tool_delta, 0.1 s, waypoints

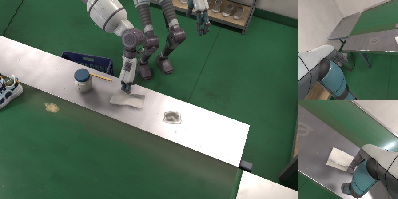R -47 1161 949, 5 99 11, -35 12 -93, 19, tips 22 31 153, 23 85 155, 9 55 93. L 259 944 1185, 0 100 0, -37 0 93, 119, tips 22 14 152, 30 -130 154, 6 -130 154. Camera 1997, 3 80 60, 100 -4 0

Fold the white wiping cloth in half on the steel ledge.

R497489486500499500499t500500500i500499500m500499499 L500500500
